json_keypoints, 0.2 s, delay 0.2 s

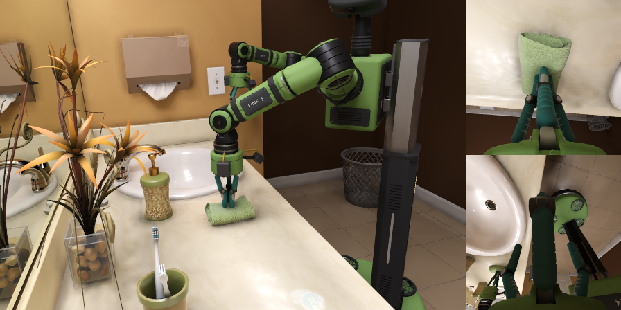R 496 42 984, 0 0 -100, 0 -100 0, 102. L 259 563 843, 0 0 -100, 99 -14 0, 8. Camera -198 1319 1272, 48 -82 -32, -87 -49 -4
{"right": {"points": [495.8, 42.2, 1103.9, 495.8, 103.2, 983.9, 495.9, -18.7, 983.9]}, "left": {"points": [259.1, 562.7, 963.3, 272.8, 561.1, 843.3, 245.1, 565.0, 843.3]}}

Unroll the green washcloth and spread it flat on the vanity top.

{"right": {"points": [496.1, 42.5, 1103.8, 496.0, 103.5, 983.8, 496.1, -18.5, 983.8]}, "left": {"points": [258.2, 554.2, 999.5, 270.0, 552.5, 879.5, 246.0, 556.7, 879.6]}}
